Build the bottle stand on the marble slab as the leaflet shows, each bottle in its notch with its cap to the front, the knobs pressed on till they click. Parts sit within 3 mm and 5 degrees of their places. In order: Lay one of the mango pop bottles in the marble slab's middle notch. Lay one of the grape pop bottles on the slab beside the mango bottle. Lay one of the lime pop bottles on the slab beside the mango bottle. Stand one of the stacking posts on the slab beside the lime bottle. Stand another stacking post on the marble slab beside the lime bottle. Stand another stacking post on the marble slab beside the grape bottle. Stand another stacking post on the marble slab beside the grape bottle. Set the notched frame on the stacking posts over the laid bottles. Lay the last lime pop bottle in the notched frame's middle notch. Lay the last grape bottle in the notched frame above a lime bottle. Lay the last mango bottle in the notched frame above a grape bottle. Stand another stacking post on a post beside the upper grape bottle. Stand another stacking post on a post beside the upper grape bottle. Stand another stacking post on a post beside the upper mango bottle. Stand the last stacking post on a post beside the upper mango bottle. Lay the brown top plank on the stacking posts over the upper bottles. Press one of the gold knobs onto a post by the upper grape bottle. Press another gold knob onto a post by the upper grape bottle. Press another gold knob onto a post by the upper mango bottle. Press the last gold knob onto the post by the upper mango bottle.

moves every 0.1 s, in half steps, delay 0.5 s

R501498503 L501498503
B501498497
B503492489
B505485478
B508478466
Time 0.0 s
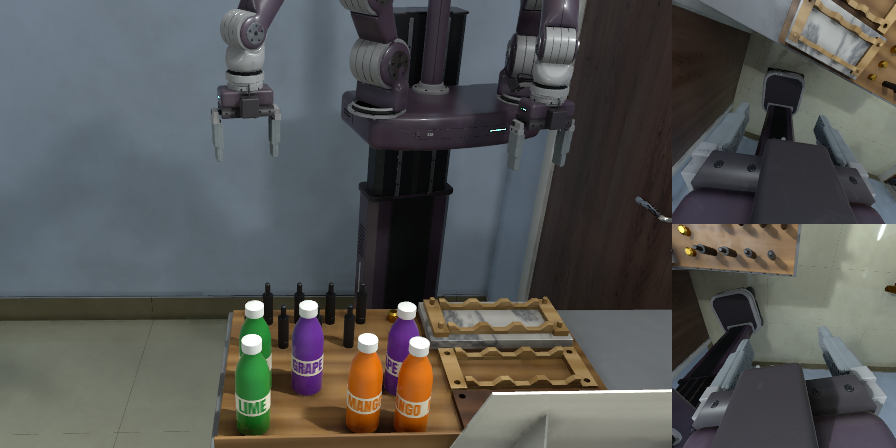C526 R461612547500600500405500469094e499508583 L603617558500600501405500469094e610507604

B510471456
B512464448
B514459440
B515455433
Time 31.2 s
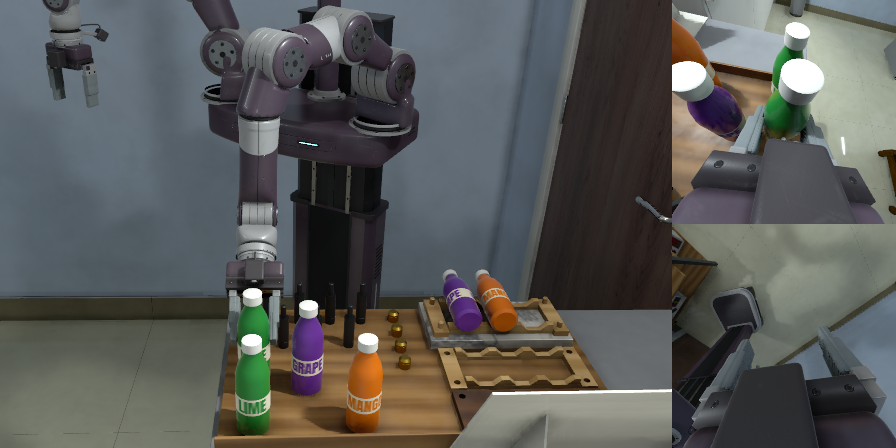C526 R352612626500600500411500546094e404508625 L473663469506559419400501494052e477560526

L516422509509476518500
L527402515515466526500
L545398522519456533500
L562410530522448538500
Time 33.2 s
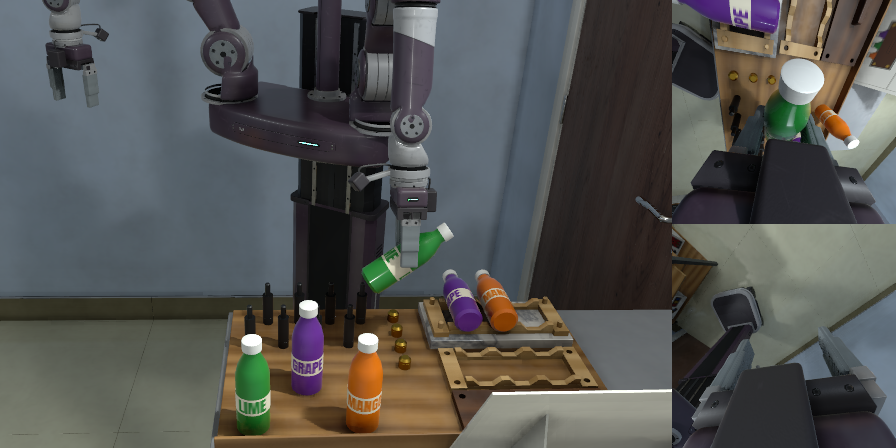C526 R353612626500600500411500546094e404508625 L538641501501598482509482402052e533518534

L599522537485430522500
L600522535482430517500
L598524535480432517500
L590530532480436517500
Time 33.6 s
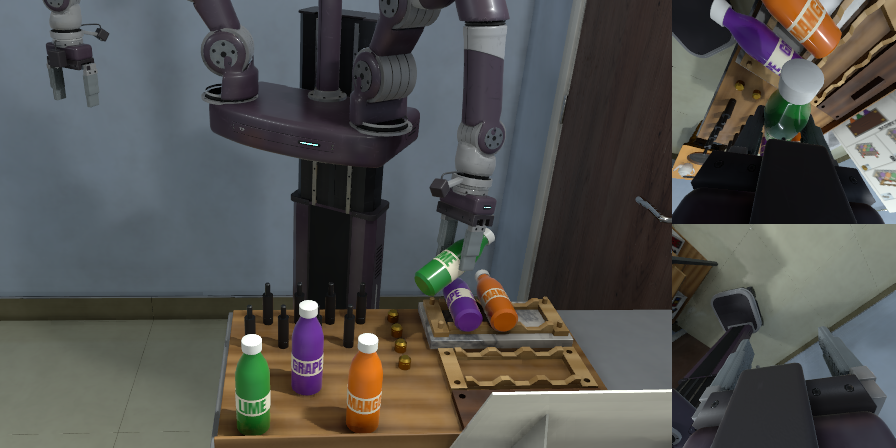C526 R353612626500600500411500546094e404508625 L558647510488597480552489415051e558524538

L566544523482444517500
L542556513487454515500
L519550506491472510500
L502534501497488503500
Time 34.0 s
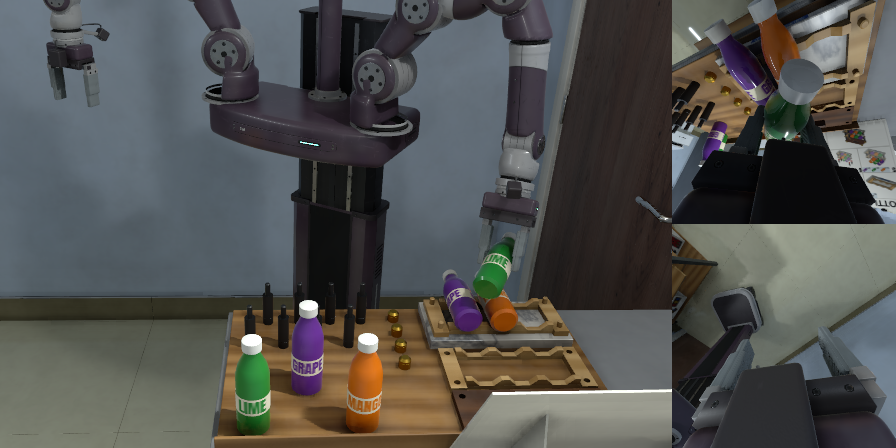C526 R353612626500600500411500546094e404508625 L582653519485590460592497460051e577532551

L496516499500496500500
hold
hold
hold
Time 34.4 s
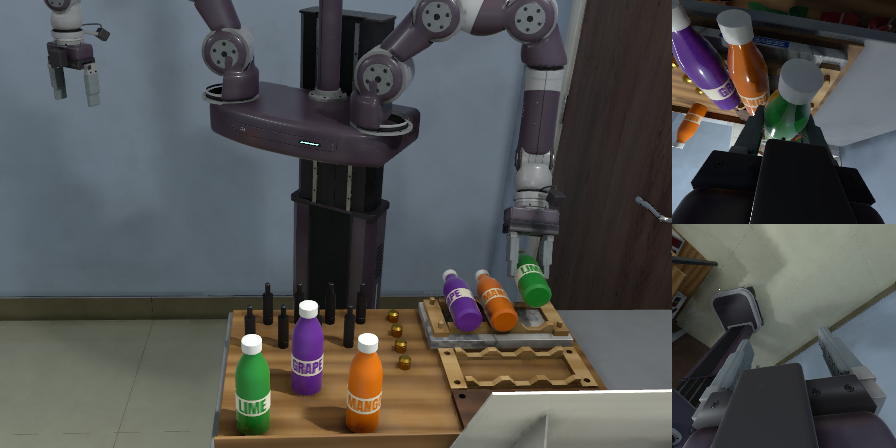C526 R353612627500600500411500546094e404508625 L597663525494583444600508501051e590546561

hold
hold
L496498499
hold
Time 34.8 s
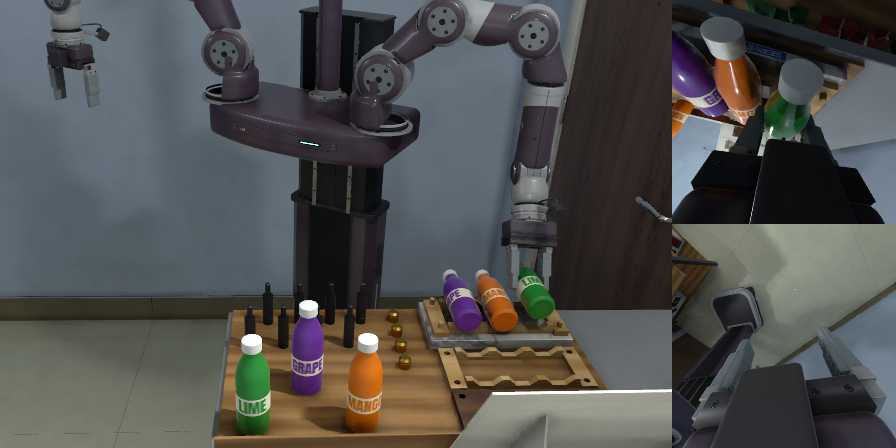C526 R353612626500600500411500546094e404508625 L598668525496582442599509507051e591551561

hold
hold
L498508499
L498516499
L498518499
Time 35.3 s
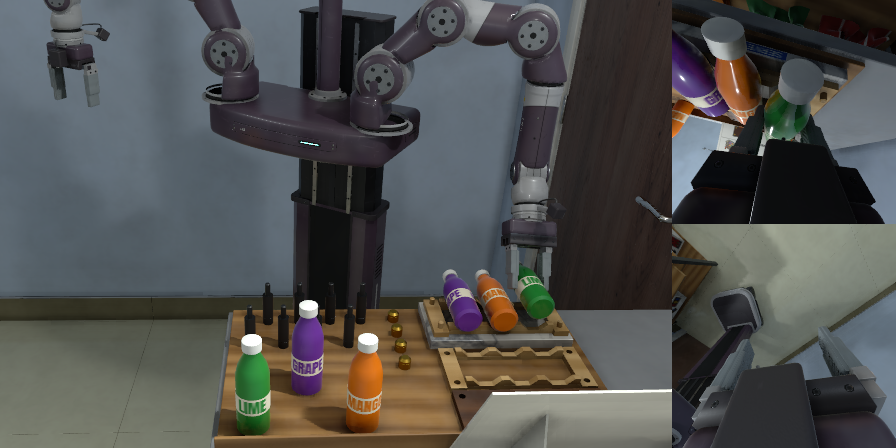C526 R353612626500600500411500546094e404508625 L598668525496582442599509507051e591551561

L500516500
L500514500
L500512500501500498514
L500506500501502498504
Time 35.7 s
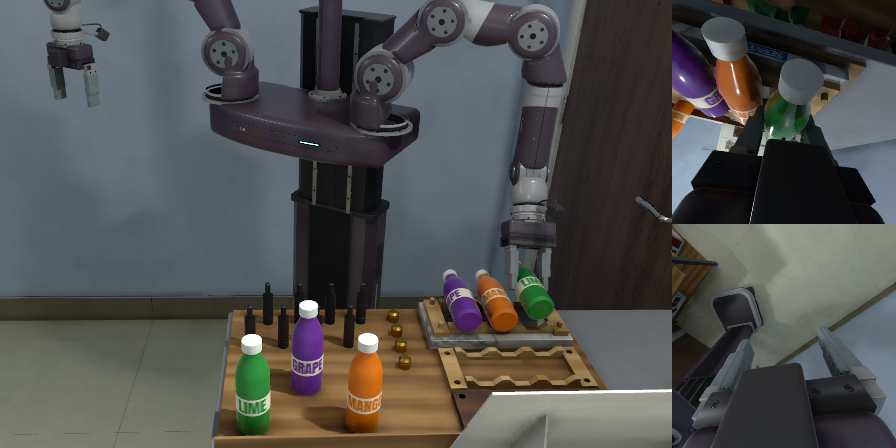C526 R353612626500600500411500546094e404508625 L597669524496582442599509507051e591552560

hold
hold
hold
hold
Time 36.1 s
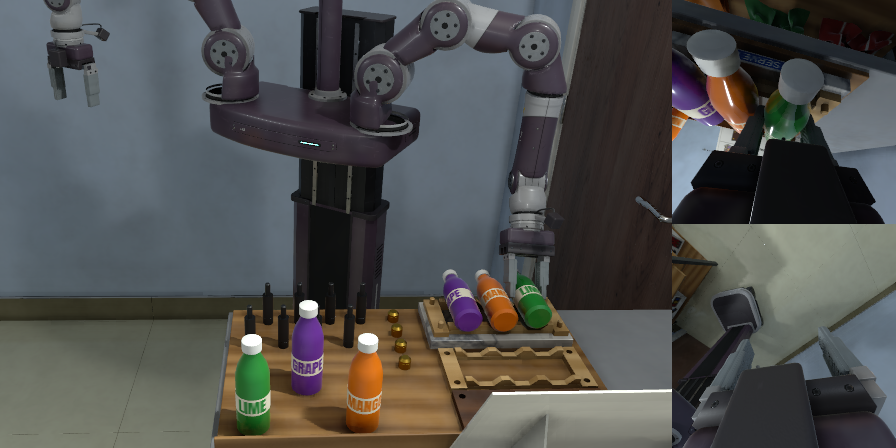C526 R353612626500600500411500546094e404508625 L597674524496582442599509507051e592557560

hold
hold
L498478499
L496456501500502500500
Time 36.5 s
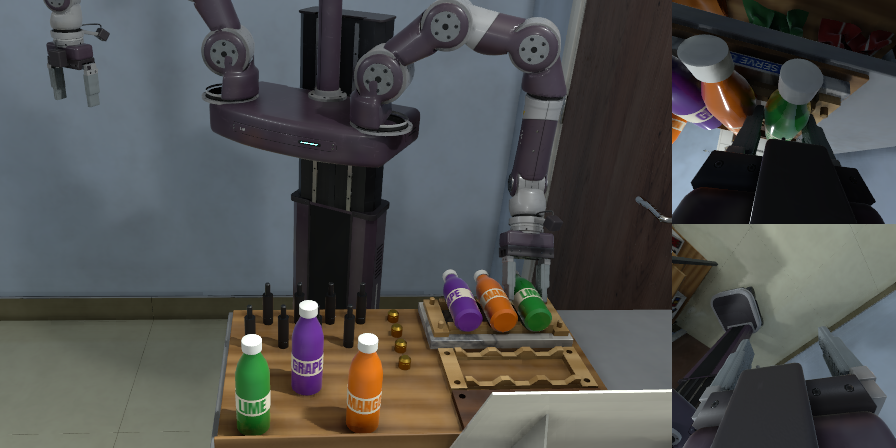C526 R353612626500600500411500546094e404508625 L597674524496582443599509506055e593557560

L488438498500520492500
L475430494500542485500
L445448487502560488500
L420476481504570493500
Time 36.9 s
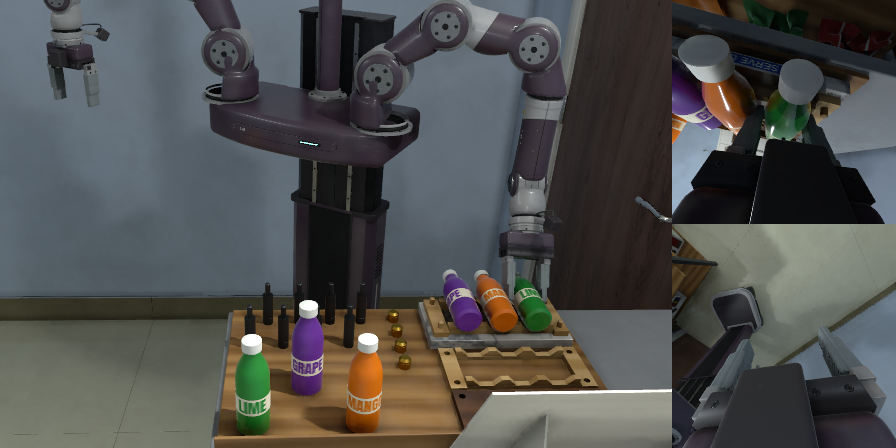C526 R353612626500600500411500546094e404508625 L597674524496582443599509506055e593557560

L408492478503572497500
L405500477503572499500
L406504479503574499500
L411502483501574498500
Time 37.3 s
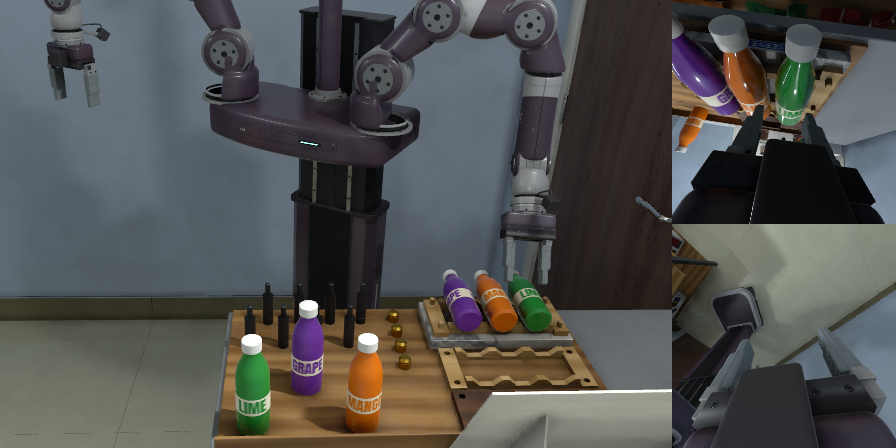C526 R353612626500600500411500546094e404508625 L595662524493582444600503491055e588545560

L417502485501572496500
L421502486501572496483
L424502487500572494500
L430502489499572491500
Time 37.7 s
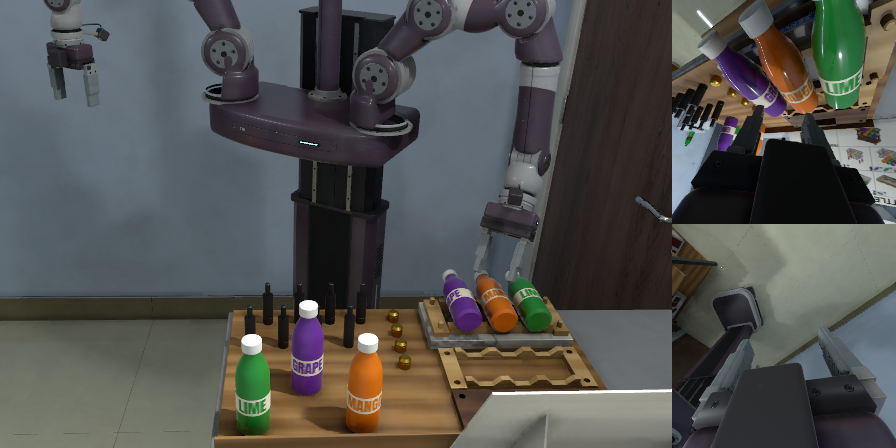C526 R353612626500600500411500546094e404508625 L576659519469584456581499442055e583541551

L437502489499572489500
L439502487498570487500
Re501500498 L442502486496570486500e426492448
L445502487494568486500
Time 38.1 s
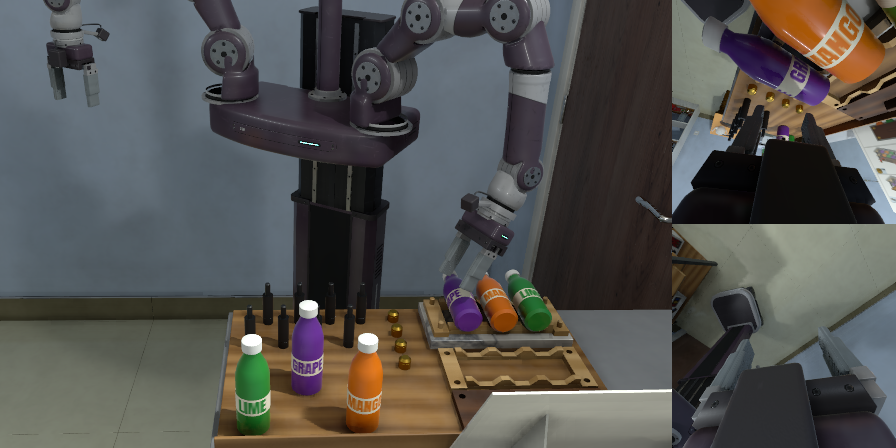C526 R353612626500600500411500546094e404508625 L558659516453586479538498408051e575541537

L445502487493568483500
L448500486489568482500
L447500483486566483500
L447502481484566485500
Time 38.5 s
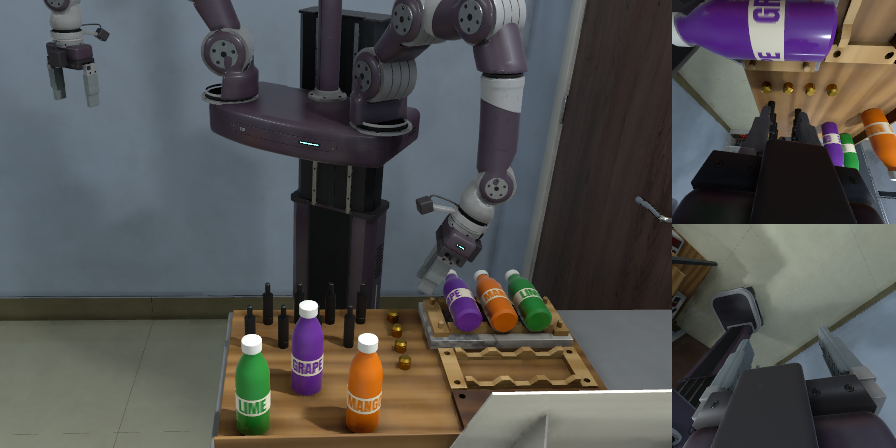C526 R353612626500600500411500546094e404508625 L545660513455589502490497401038e560540524

L447502481481566486500
L446500479479562487500
L452500481480554492500
L459500483481544494500
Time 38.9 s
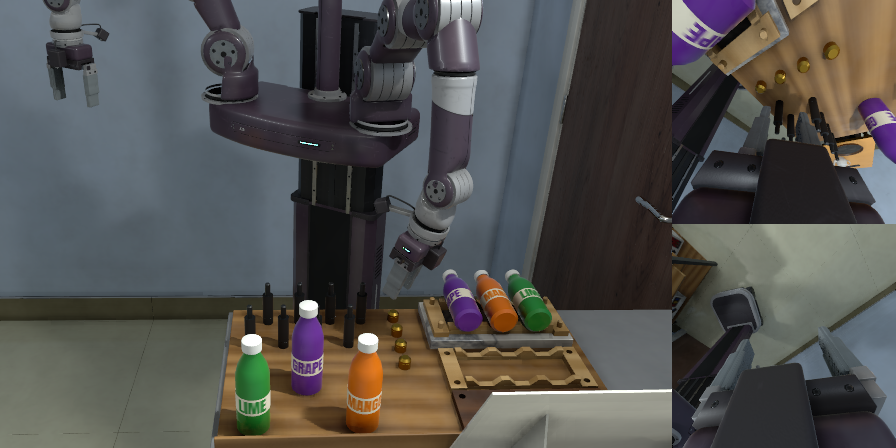C526 R353612626500600500411500546094e404508625 L533661510473595517440497420038e542538516

L471498487487532496500
L482498490492522498500
L493498496494510500500
L500500500497502501500
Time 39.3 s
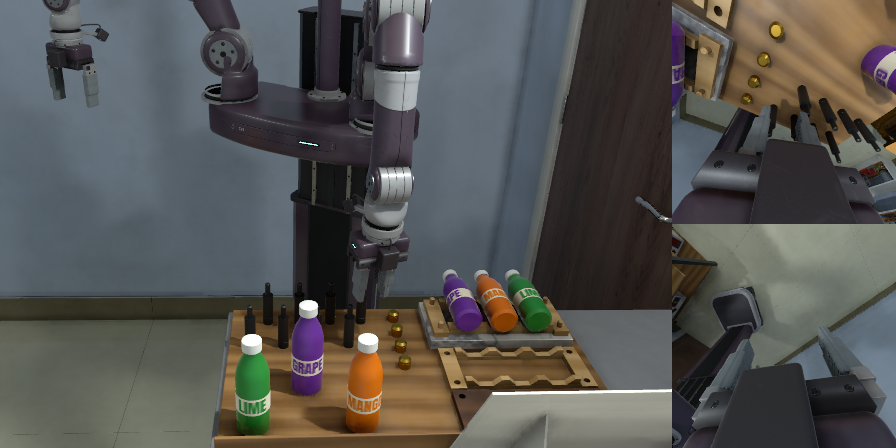C526 R353612626500600500411500546094e404508625 L519662505495599512406499466038e523536515

hold
hold
hold
hold
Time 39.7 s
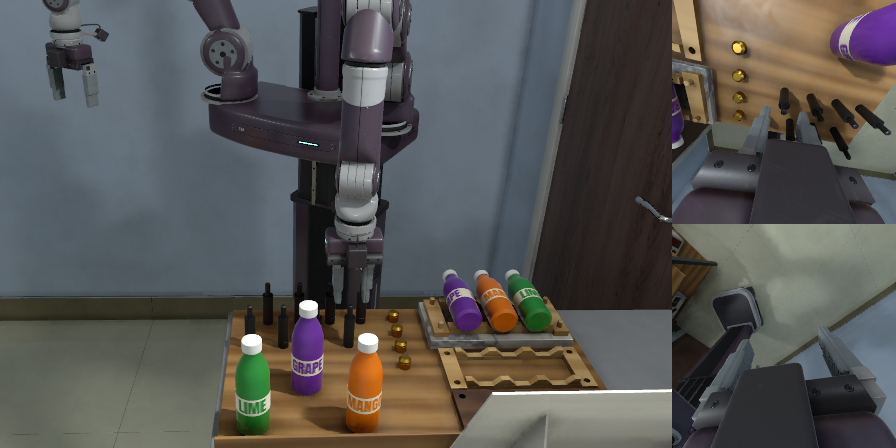C526 R352612626500600500411500546094e404508625 L512662502501600502400501492038e515535517

L503498503
L505498504
hold
hold
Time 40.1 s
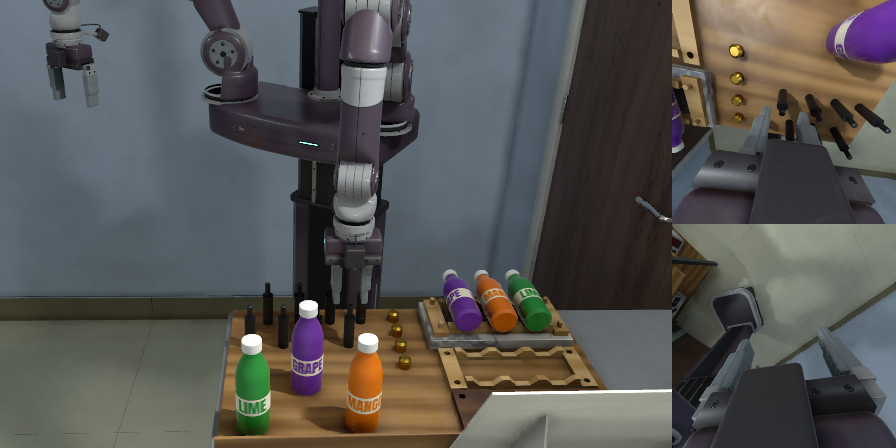C526 R353612626500600500411500546094e404508625 L512662502500600501400500493038e514536517

hold
L501518503
L501538503501500498500
L501552503
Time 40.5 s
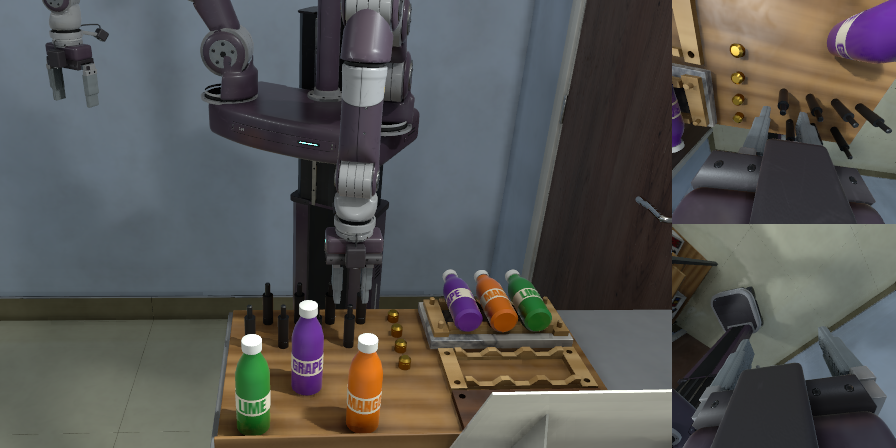C526 R352612626500600500411500546094e404508625 L512662502500600501400500493038e515535517

L502556501
L502548501
L502532501
L501514503
L501502503
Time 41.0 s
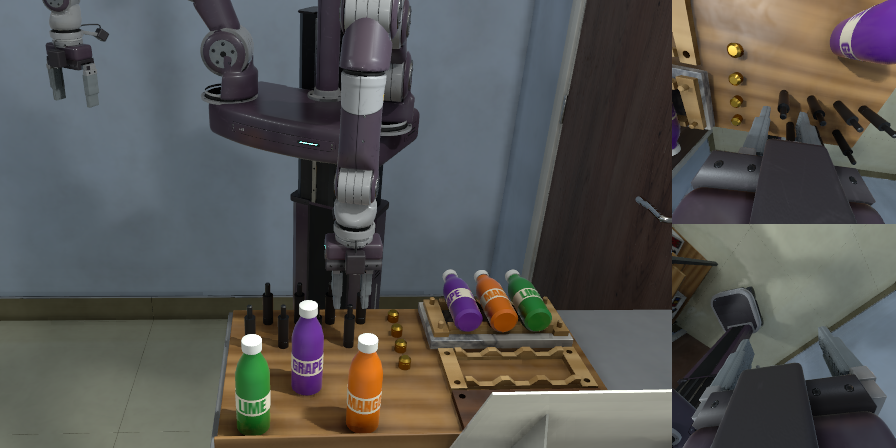C526 R353612626500600500411500546094e404508625 L512666502501600501400501493038e514539515

hold
L502498501500500500462
hold
hold
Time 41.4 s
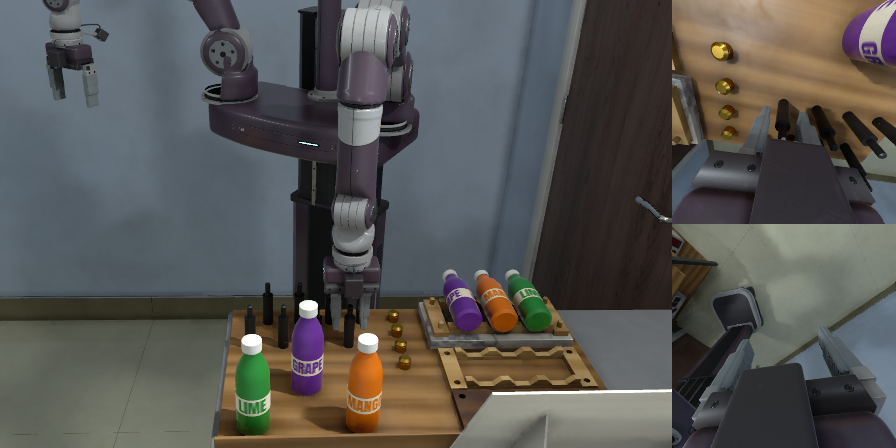C526 R352612626500600500411500546094e404508625 L512677502501600502400501493038e513549511

hold
hold
hold
L501480503
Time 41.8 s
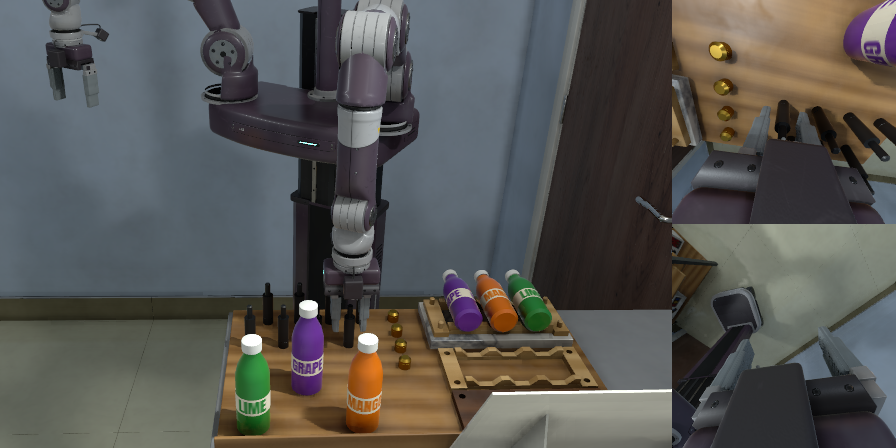C526 R352612626500600500411500546094e404508625 L512677502501600501400501493030e513550512

L501462503
Re500502500 L501464503e500466500
L503478503
L504490501
hold
